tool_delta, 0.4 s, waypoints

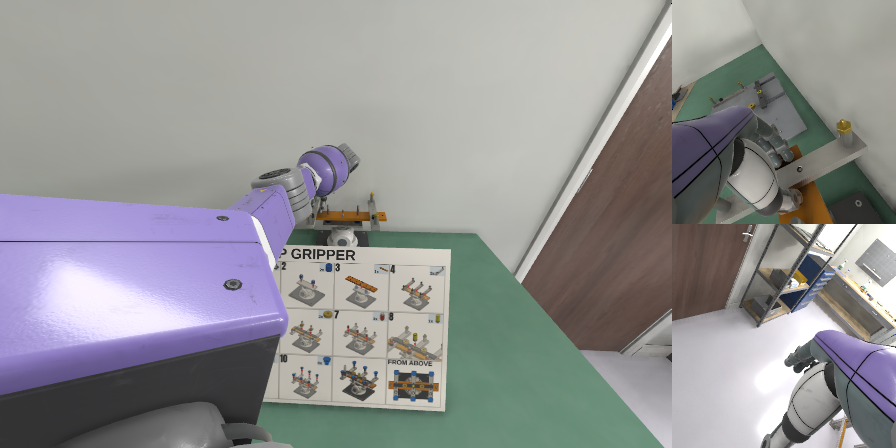R 461 41 -347, 0 100 0, 96 0 29, 96, tips 15 -12 123, 21 106 124, 4 106 125, -13 107 122. L -80 367 692, -1 99 15, 100 2 -3, 34, tips 15 -23 124, 24 -71 125, 6 -73 125, -10 -40 64. Base. Head 63 32. Camera 517, 0 52 85, 100 0 0

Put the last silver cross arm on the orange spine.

R500500500500500499500t500500500 L507519460497499517501t500500500i500500500m500501500r500500502 B500500500 E499500
